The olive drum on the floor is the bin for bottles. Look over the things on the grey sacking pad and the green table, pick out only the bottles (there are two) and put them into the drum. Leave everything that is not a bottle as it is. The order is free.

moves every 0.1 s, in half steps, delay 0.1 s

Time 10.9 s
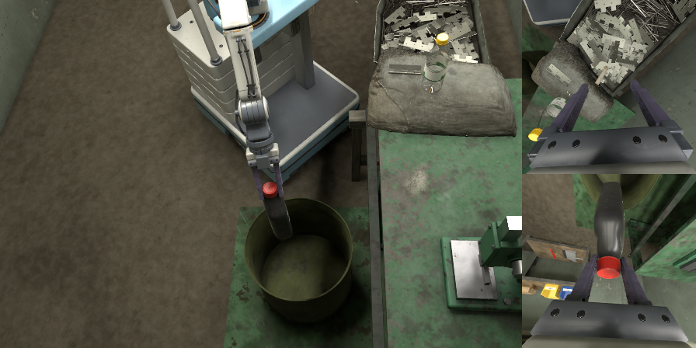C559 R460777393504587450600500506041e455668475 L608754558500600500577500564080e553648582

R470508503500506500500
hold
hold
hold
hold
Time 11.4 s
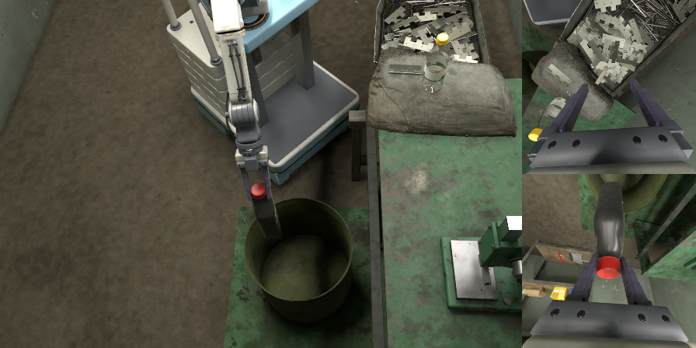C559 R453779394501587450600500502041e452669474 L608754558500600500577500564080e553648582

hold
R500502500 L500498500
R500506500e500508500 Le495506502
R500512500e499514502 Le492510503
R500518500e499520502 Le489516504
R500522500e499524502 Le488518505
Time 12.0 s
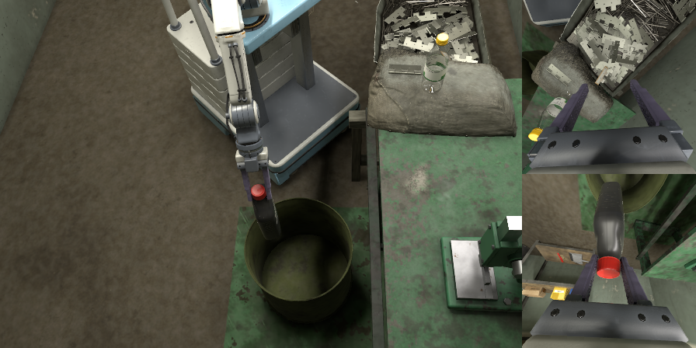C559 R453780393501587450600500502041e452670474 L608754558500600500577500564080e553649582

R500528500e500528500 Le486522506
R500532500e500532500 Le485526508
R500536500e499538502 Le483530507
R500540500e499540502 L500498500e482534509
R500544500e499544502 Le480538508
